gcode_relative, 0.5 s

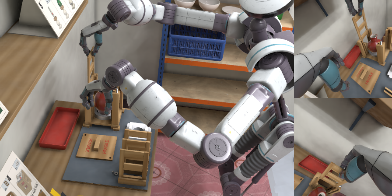R 867 7 393, 5 -1 -100, 100 -6 5, 3, tips 22 45 153, 30 68 155, 6 68 155. L 786 324 305, 0 0 -100, -87 50 0, 63, tips 22 -16 153, 30 -99 154, 6 -100 155. Base. Camera 603 1638 1259, -1 -83 -56, -100 -4 7

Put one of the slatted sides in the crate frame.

T1 G91 G1 X-0.3 Y1.9 Z-90.3 A0.0 B0.0 C0.0 S0.0
T2 G91 G1 X0.0 Y0.0 Z0.0 A0.0 B0.0 C0.0 S62.5
